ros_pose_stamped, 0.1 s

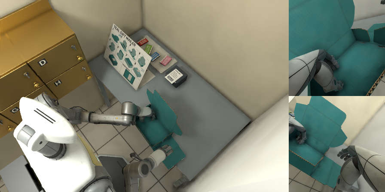R 400 -175 910, 23 4 -97, 97 -9 22, 104, tips 8 -15 130, 25 118 131, 7 119 132, -11 119 128. L 512 63 819, -1 -7 -100, -93 37 -1, 44, tips 14 -21 134, 24 -80 136, 6 -82 135, -11 -81 131. Base. Camera 184 -332 2146, 29 37 -89, 76 -64 -2
right_pose: {position: {x: 0.4002, y: -0.1748, z: 0.9102}, orientation: {x: 0.732, y: 0.671, z: 0.099, w: 0.063}}
right_gripper: {position: 0.1037}
right_thumb: {thumb_x: 0.0082, thumb_y: -0.0154, thumb_z: 0.1297}
right_index: {index_x: 0.0245, index_y: 0.1182, index_z: 0.1314}
right_middle: {middle_x: 0.0067, middle_y: 0.1186, middle_z: 0.1320}
right_ring: {ring_x: -0.0112, ring_y: 0.1189, ring_z: 0.1282}
left_pose: {position: {x: 0.5116, y: 0.0625, z: 0.8189}, orientation: {x: 0.560, y: -0.827, z: 0.027, w: 0.027}}
left_gripper: {position: 0.0439}
left_thumb: {thumb_x: 0.0137, thumb_y: -0.0212, thumb_z: 0.1341}
left_index: {index_x: 0.0244, index_y: -0.0805, index_z: 0.1356}
left_middle: {middle_x: 0.0065, middle_y: -0.0821, middle_z: 0.1351}
left_ring: {ring_x: -0.0115, ring_y: -0.0812, ring_z: 0.1311}
base: {forward: 0.0000, left: 0.0000, turn_left: 0.000}

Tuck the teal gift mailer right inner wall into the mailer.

right_pose: {position: {x: 0.3632, y: -0.2019, z: 0.8843}, orientation: {x: 0.721, y: 0.679, z: 0.108, w: 0.084}}
right_thumb: {thumb_x: 0.0081, thumb_y: -0.0161, thumb_z: 0.1293}
right_index: {index_x: 0.0245, index_y: 0.1189, index_z: 0.1316}
right_middle: {middle_x: 0.0066, middle_y: 0.1187, middle_z: 0.1324}
right_ring: {ring_x: -0.0111, ring_y: 0.1186, ring_z: 0.1285}
left_pose: {position: {x: 0.5097, y: 0.0623, z: 0.8058}, orientation: {x: 0.560, y: -0.828, z: 0.022, w: 0.036}}
left_gripper: {position: 0.0586}
left_thumb: {thumb_x: 0.0128, thumb_y: -0.0178, thumb_z: 0.1343}
left_index: {index_x: 0.0244, index_y: -0.0806, index_z: 0.1357}
left_middle: {middle_x: 0.0066, middle_y: -0.1031, middle_z: 0.1392}
left_ring: {ring_x: -0.0117, ring_y: -0.0809, ring_z: 0.1311}
base: {forward: 0.0001, left: 0.0000, turn_left: 0.000}
